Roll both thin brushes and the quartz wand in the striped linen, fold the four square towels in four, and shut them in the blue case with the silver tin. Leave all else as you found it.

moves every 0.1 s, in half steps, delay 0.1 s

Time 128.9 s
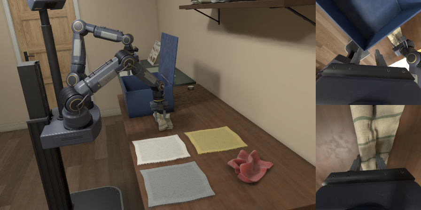C520 R492672663501600500598499520042e451563619 L450604704500600500584500445040e375522712

R500466498
R500466498
R500466498
R500466498
R500470498
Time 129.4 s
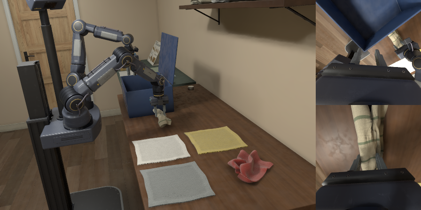C520 R493664663500600500598500521042e450559617 L450604704500600500584500445040e375522712

R498476499
R500482498
R500486498
R498492499
hold
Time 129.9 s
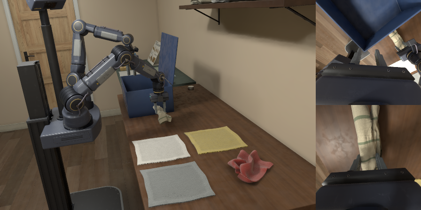C520 R493659663500600500598500521042e449556615 L450604704500600500584500445040e375522712

hold
hold
hold
hold
hold
